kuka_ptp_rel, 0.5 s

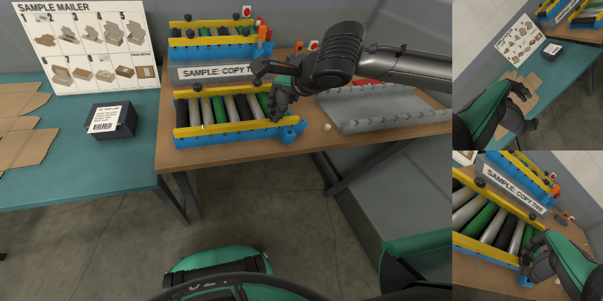R joints 106 71 -93 134 58 -80 75, 465 -212 944, 0 0 -100, 99 -16 0, 21, tips 14 26 124, 24 60 125, 6 63 126, -10 43 56, -22 42 51. L joints 141 123 -86 108 97 -100 -23, 274 559 1063, 1 0 -100, -98 19 -1, 46, tips 15 -16 124, 24 -78 126, 7 -77 125, -10 -40 66, -22 -39 59. Torso joints 206. Base. Head -10 45. Camera 152 -14 1244, 57 -12 -81, -17 -98 3

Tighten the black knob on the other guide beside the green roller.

R: PTP_REL {A1 -0.19, A2 -1.11, A3 0.18, A4 0.00, A5 -0.62, A6 -2.58, A7 3.97}
R: GRIP(5.8)
L: GRIP(45.8)
